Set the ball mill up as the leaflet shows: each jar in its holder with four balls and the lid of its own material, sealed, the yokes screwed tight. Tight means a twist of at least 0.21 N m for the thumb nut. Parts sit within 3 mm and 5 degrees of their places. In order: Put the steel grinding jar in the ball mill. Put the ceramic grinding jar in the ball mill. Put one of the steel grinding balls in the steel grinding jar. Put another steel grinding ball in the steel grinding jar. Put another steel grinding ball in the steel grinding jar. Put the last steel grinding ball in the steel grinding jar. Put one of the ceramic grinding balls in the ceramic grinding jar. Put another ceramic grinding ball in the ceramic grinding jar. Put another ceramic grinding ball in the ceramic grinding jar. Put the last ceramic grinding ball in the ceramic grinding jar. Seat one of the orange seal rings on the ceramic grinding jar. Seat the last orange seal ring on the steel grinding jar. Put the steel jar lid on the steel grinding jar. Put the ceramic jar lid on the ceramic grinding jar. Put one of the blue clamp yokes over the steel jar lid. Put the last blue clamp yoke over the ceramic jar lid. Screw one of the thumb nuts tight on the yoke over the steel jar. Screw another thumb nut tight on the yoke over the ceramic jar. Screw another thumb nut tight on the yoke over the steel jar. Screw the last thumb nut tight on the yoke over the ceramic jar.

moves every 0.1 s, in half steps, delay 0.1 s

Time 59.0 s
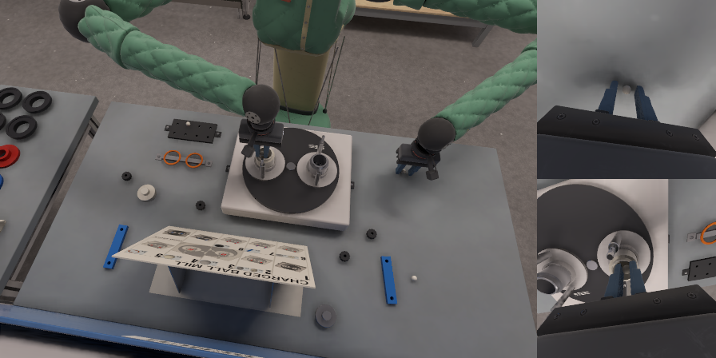C564 R496692365500600500401500516012e388626430 L613725367500600500401500516030e711640441

hold
R499498502500500500518 L499498502498500499470
hold
hold
R499496504
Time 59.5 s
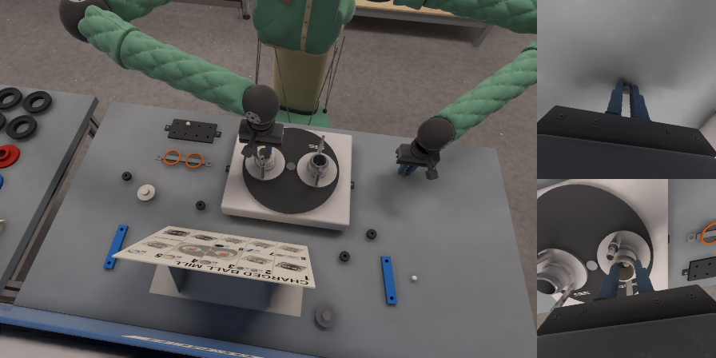C564 R496692365500600500401500516030e388626430 L613725367501600500401501516013e711640441

R498492506 L500492503
R487476513 L498468503
R473464522 L496442502
R447478542 L492416504
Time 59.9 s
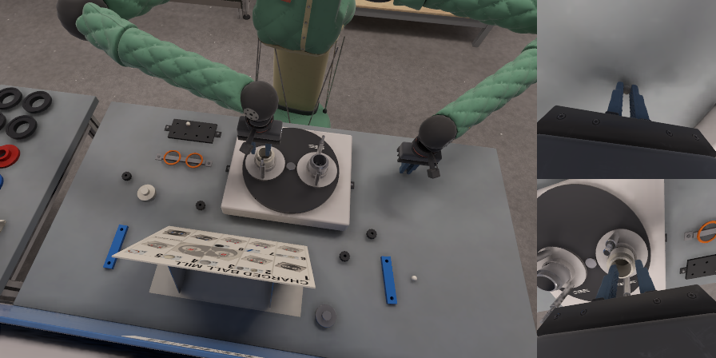C564 R495689367500600500401500516030e387625431 L613721366500600500401500516012e711640442

R426504559 L486398505
R414522567e430516567 L476392502
R415530566e433516569 L466396501
R417532564 L452404503
